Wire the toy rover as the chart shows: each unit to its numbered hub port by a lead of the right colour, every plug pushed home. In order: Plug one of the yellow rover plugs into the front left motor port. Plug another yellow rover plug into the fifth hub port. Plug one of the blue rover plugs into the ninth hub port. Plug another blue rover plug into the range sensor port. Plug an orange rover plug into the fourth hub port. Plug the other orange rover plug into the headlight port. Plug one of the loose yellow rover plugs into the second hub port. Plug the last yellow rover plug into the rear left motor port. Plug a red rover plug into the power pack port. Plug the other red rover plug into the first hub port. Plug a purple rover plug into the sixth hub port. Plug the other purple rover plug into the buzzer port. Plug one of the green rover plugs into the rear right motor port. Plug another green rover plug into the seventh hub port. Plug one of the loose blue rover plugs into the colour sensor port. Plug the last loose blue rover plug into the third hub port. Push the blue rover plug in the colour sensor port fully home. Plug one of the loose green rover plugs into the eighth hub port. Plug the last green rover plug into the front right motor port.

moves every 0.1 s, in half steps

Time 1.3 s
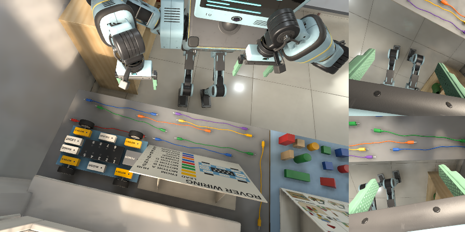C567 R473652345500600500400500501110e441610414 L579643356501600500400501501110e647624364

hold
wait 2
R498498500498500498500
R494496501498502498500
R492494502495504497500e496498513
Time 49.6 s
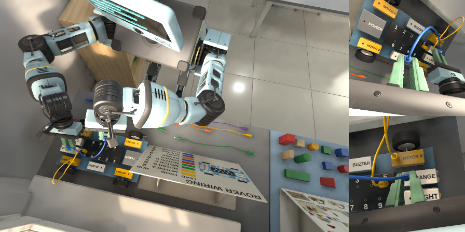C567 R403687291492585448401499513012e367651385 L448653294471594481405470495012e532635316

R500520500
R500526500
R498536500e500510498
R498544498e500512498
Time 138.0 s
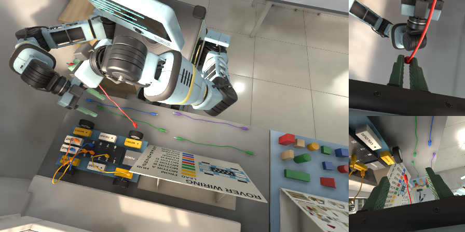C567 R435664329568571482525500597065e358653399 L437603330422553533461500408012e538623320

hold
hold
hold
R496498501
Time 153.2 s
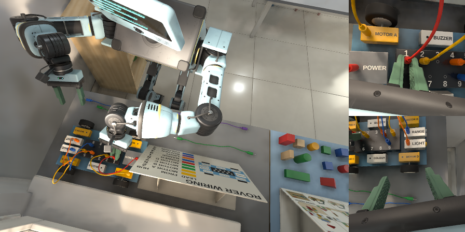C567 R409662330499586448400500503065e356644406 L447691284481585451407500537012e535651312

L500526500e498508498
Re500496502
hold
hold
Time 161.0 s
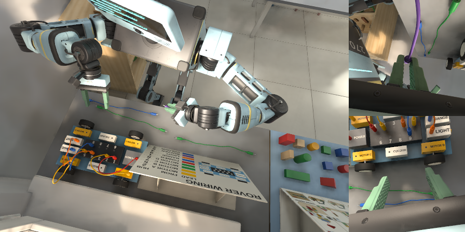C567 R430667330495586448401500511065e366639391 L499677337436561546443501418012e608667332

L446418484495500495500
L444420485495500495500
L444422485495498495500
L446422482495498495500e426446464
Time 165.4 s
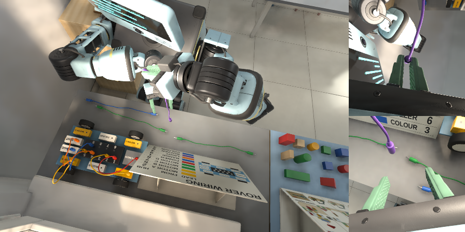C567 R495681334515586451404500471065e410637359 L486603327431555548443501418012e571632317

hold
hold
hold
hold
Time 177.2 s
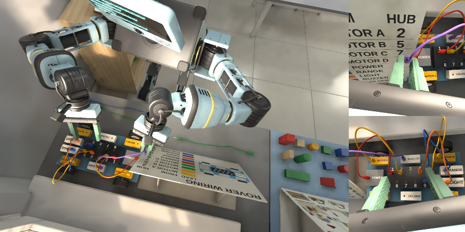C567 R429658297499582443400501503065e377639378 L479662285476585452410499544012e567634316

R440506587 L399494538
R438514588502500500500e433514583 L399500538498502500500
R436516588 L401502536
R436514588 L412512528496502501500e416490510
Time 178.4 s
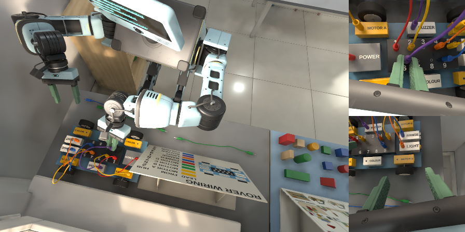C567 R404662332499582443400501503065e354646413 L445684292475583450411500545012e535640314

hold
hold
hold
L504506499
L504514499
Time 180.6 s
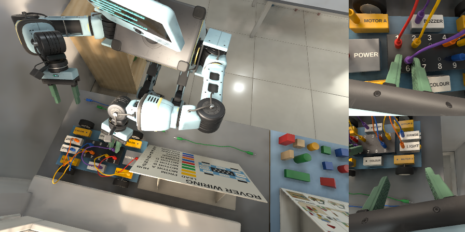C567 R404662332499582443400501503065e354646412 L445692292475583450411500545019e536643313

R504500499 L503490506
R510502498 L504474509
R516502499502502500500 L510452518
R518504498 L516432529
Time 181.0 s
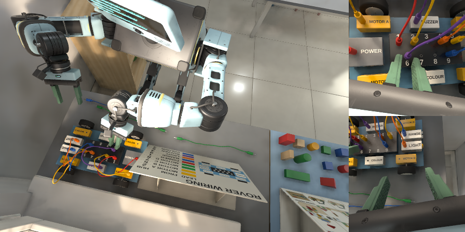C567 R406662331499583444400501504065e355646411 L447686295475583450411500545019e537640313

R520504498 L517416535e513448514
R522504498500502502500 L518410537500500500506
R522504498 L519410537
R522504498502502500500 L523422532504496501500
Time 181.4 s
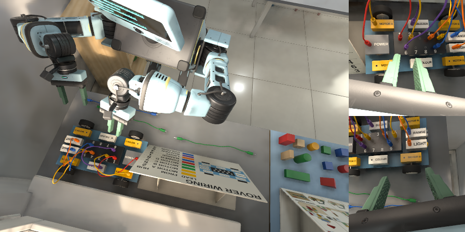C567 R411663331497583444400500505065e356645407 L451664304475583451411500545025e540630316

R520504500 L529450523513490504500e516498499
R520504498 L537480513520484508500e522518489
R522504496502502500500 L544498504522480510500
R522504498 L545504501525478511500
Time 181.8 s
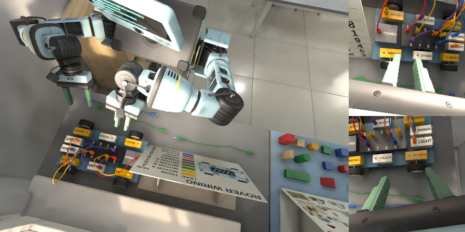C567 R416664330497584446400501507065e358644403 L460660306475588460406488532025e546631315

R522504500 L545508503527476513500
R520504498e511488486 L543508502527476513500
R522504498502502502500 L543508502527478511500
R522504498 L545508503527478511500
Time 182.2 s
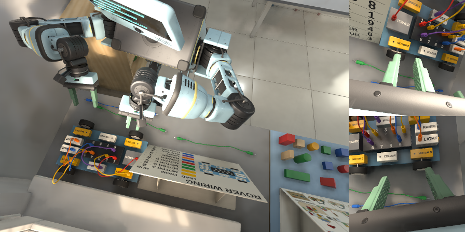C567 R421665330496584446400500508065e360641399 L470661307472592474404474511025e556635314

R520504498 L544508504527478511500
R520504498502502500500 L541506502527478513500
R520504498 L541506502527478513500
R522504498 L543506502527478511500
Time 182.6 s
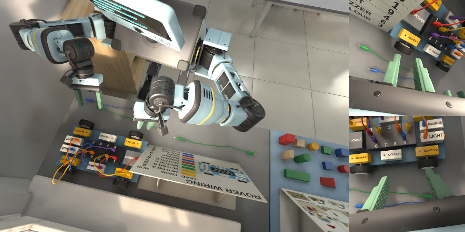C567 R425665330496585447400500509065e363641395 L479663308466593487407465489025e568641313

R522504498 L543506502527476511500
R522502498502502500500 L543504502527476511500
R520502498 L543504502527478511500
R520504498 L541504502525478513500e558520517
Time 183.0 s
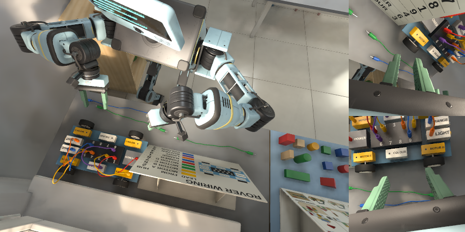C567 R430666329495585448400500510065e366639391 L488664308460592498414461468025e579646316

R520504498500502500500 L541506502525478513500e559518521
R518502498 L539510502527478511500
R512502498 L537514501527478511500
R506504499502500500500 L535520501527478513500
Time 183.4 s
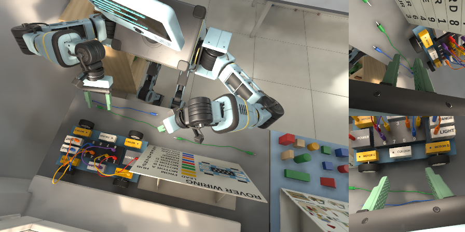C567 R433667329495585448401500511065e368639388 L496666309451587508425462446025e592651320

L533522502527478513500
L533524502527478511500
L533524502525476511500
L535522501525476513500
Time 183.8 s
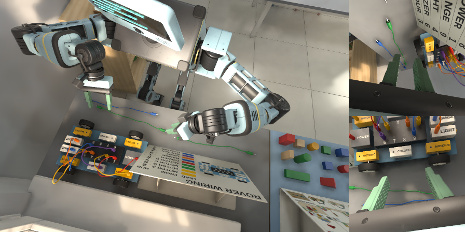C567 R434667329495586449401500511065e368639388 L505672309439578515442469425025e603657327

L536522499527478513500
L535524499527478511500
L533524500527478511500
L533522500527478513500
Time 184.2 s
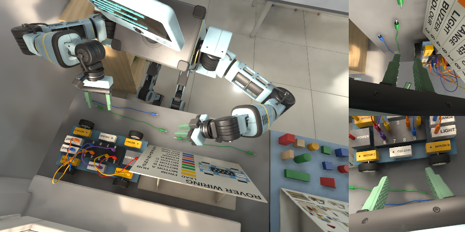C567 R434667329495586449401500511065e368639388 L512677309429568519459481411025e613661337

L535522499525478513500
L533524500525478511500
L530528498525478511500
L524534497522482510500
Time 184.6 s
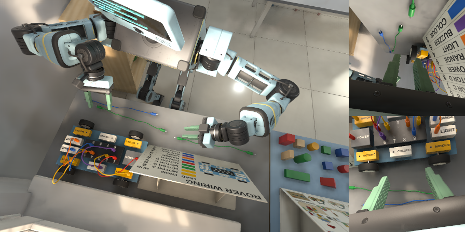C567 R434667329495586449401500511065e368639388 L519683309420557518476496403025e621663347

L510548500514488507500
L496560503507494503500
L493552504
L492534502500500500500
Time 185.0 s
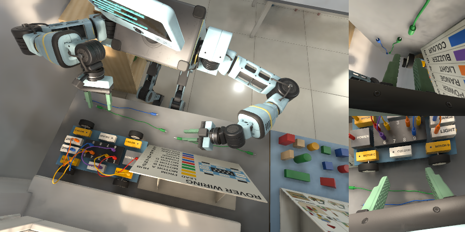C567 R434667329495586449401500511065e368639388 L519693310418555517480501402025e623664350

L496516501
L498506500
hold
hold
L496516501
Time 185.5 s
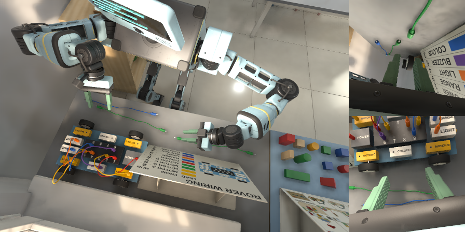C567 R434667329495586449401500511065e368639388 L518695310418554517480500402025e623665350

L490536502
R500500500 L487552505
L487556505
L489542504
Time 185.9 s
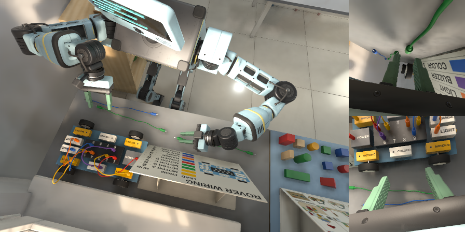C567 R434667329495586449401500511065e368639388 L516705311418554517480500402025e622667348

L494522501
L498510500
hold
L500500500
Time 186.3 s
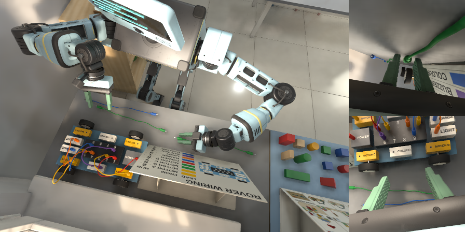C567 R434667329495586449401500511065e368639388 L515708311418554517480500402025e621668348

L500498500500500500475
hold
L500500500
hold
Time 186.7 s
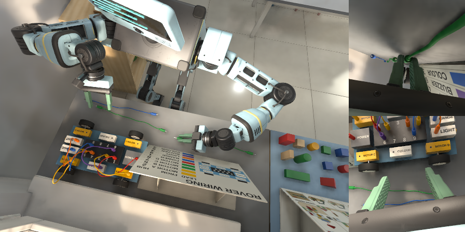C567 R434667329495586449401500511065e368639388 L515708311418554517480500402012e621668348

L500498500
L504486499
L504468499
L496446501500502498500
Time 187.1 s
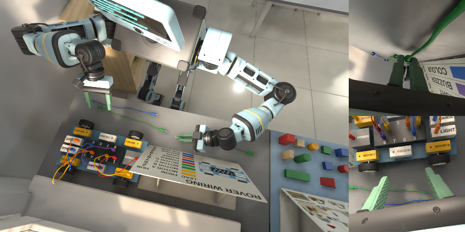C567 R434667329495586449401500511065e368639388 L515705311418554517480500402012e621667348

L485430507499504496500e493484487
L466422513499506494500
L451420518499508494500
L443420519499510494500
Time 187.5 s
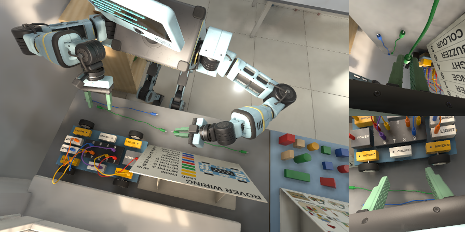C567 R434667329495586449401500511065e368639388 L509688313421558520475500403013e617665342

L441420520496510493500
L441420520496508493500
L441420520498508492500e440466444
L441420522498508492500e432460446
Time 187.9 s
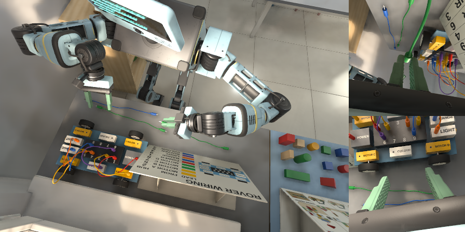C567 R434667329495586449401500511065e368639388 L496671317426563524469500405012e605660329

L441420522497508494500e427456451
L445424519497508494500e429454459
L450426516497508494500e430450467
R504500501e502496500 L467436510499506494500
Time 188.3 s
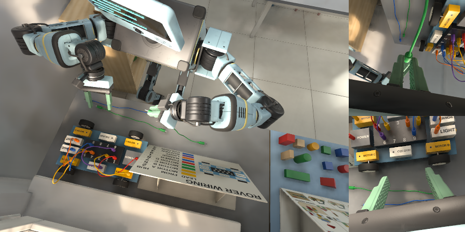C567 R434667329495586449401500511065e368639387 L485655321431567527464500407012e589649320

R512502500500498500500e504492497 L489450504499504496500
R535506499500494500500 L506460497
R559514501500490500500 L515468493
R580518501500486500500 L520470490
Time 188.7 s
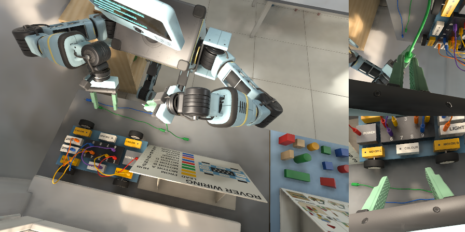C567 R439668329496586449400500508065e372638383 L483645322433569528461500408012e586644319

R590520501500482500500 L521468492
R594520500500482500500e555492450 L515466495
R593520498500484500500 L509462496
R593520498500484500500 L504454497500500502500
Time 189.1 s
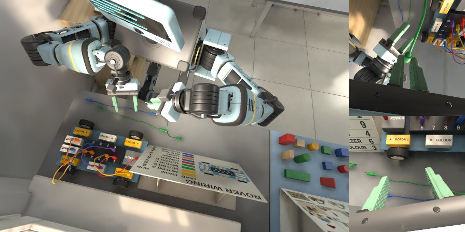C567 R461673329503586449400500494065e385637372 L487636320433569529461500408012e586642319

R594520500500482500500 L500446500501500504500
R594520502500482500500 L498430500504500507500
R594520502500482498500e570502464 L496412503507500513500
R592520500500484498500e570498470 L498400502507500517500
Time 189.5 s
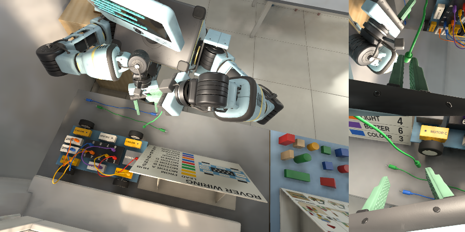C567 R482677329510586450402500480065e400637363 L487621320429564530461501408012e581636319

R584516502498484500500e566502473 L498402500507500517500e481466506
R565512501498488500500e553508479 L498426500505500513500
R541508502500492498500e535504489 L498454500504500509500
R518506500 L498480498
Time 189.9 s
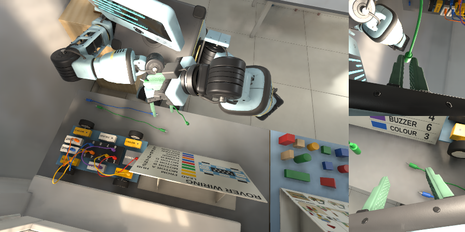C567 R496680330514586450404499472065e412638358 L486605320424556533461500408012e578630320

hold
R500500500 L500498500
hold
hold
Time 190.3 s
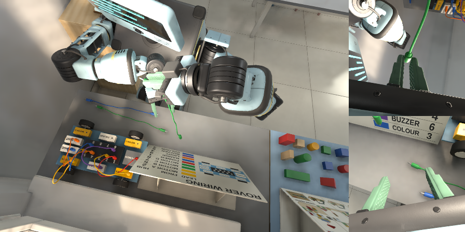C567 R497681330515586450404500471065e412638358 L486603320423554533461501408012e578630320

hold
hold
hold
hold
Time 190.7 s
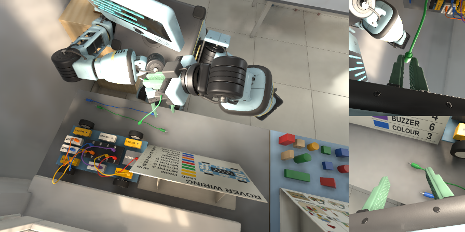C567 R497681330515586451404500471065e412638358 L486603320423554533461501408012e577630320

hold
hold
hold
hold
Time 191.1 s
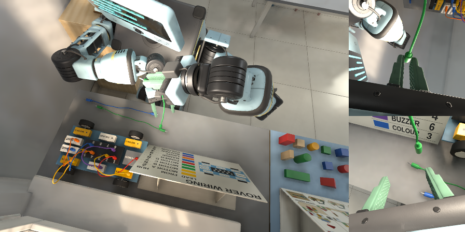C567 R497681330515586451404500471065e412638358 L486603320423554533461501408012e577630320

hold
hold
hold
hold
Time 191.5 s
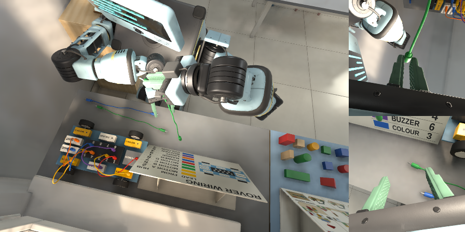C567 R497681330515586451404500471065e412638358 L486603320423554533461501408012e577630320

hold
hold
hold
hold
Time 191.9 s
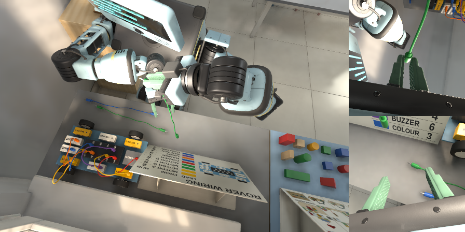C567 R497681330515586451404500471065e412638358 L486603320423554533461501408012e578630320

hold
hold
hold
hold
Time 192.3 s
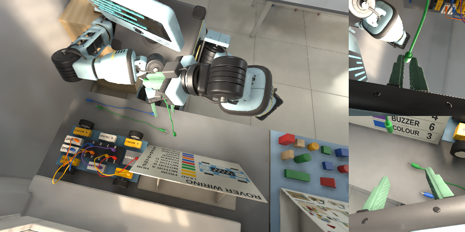C567 R497681330515586451404500471065e412638358 L486603320423554533461501408012e578630320

hold
hold
hold
hold
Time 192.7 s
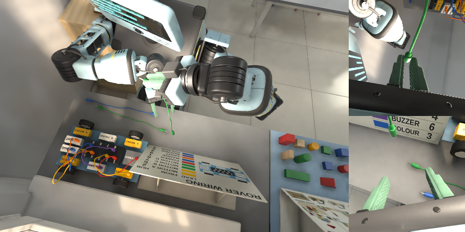C567 R497681330515586451404500471065e412638358 L486603320423554533461501408012e578630320

hold
hold
hold
hold
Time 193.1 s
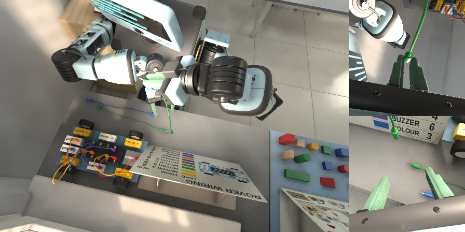C567 R497681330515586451404500471065e412638358 L486603320423554533461501408012e577630320

hold
hold
hold
hold
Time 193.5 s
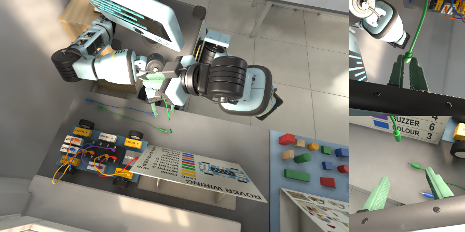C567 R497681330515586451404500471065e412638358 L486603320423554533461501408012e577630320

hold
hold
hold
hold
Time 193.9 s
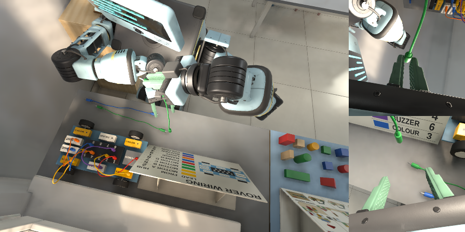C567 R497681330515586451404500471065e412638358 L486603320423554533461501408012e577630320

hold
hold
hold
hold
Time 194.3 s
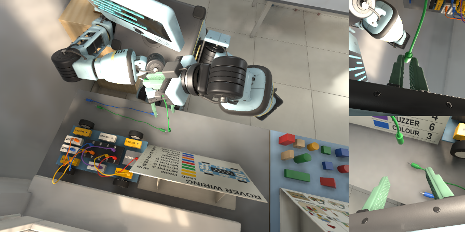C567 R497681330515586451404500471065e412638358 L486603320423554533461501408012e577630320

hold
hold
hold
hold
